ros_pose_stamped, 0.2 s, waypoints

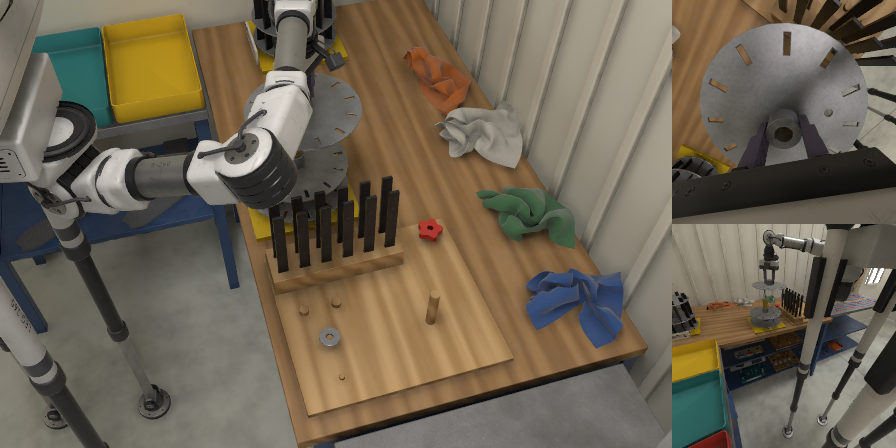R 622 226 1113, 1 0 -100, -51 -86 -1, 40. Base. Camera 616 -812 1987, 4 64 -77, 100 -7 0
pose: {position: {x: 0.6223, y: 0.2259, z: 1.1129}, orientation: {x: -0.965, y: 0.262, z: -0.003, w: 0.002}}
gripper: {position: 0.0405}
base: {forward: 0.0000, left: 0.0000, turn_left: 0.000}

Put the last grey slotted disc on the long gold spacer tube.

pose: {position: {x: 0.6024, y: 0.2545, z: 1.1069}, orientation: {x: -0.961, y: 0.277, z: -0.001, w: 0.001}}
gripper: {position: 0.0305}
base: {forward: -0.0002, left: -0.0002, turn_left: 0.000}
